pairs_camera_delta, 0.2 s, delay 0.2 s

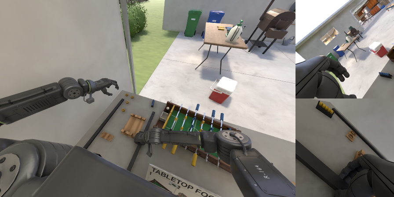R -50 287 636, 1 67 74, -92 -28 26, 20, tips 13 22 105, 20 54 106, 5 55 106, -8 34 55, -18 33 50. L -194 -44 561, 27 38 88, -61 78 -15, 35, tips 13 -16 104, 20 -63 106, 5 -63 105, -8 -33 56, -18 -33 50. Base. Camera 681, 0 -66 -75

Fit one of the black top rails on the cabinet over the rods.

R: position x=+0 y=-16 z=-17 grip=-18 thumb thumb_x=+2 thumb_y=+19 thumb_z=-6 index index_x=-2 index_y=-7 index_z=-3 middle middle_x=+0 middle_y=-9 middle_z=-4 ring ring_x=-1 ring_y=+0 ring_z=-3 little little_x=+1 little_y=+0 little_z=-2 | L: position x=+0 y=+0 z=+0 grip=-1 thumb thumb_x=+0 thumb_y=-1 thumb_z=+0 index index_x=+0 index_y=+0 index_z=+0 little little_x=+0 little_y=+0 little_z=+0 | base forward=+0 left=+0 turn_left=+0.0
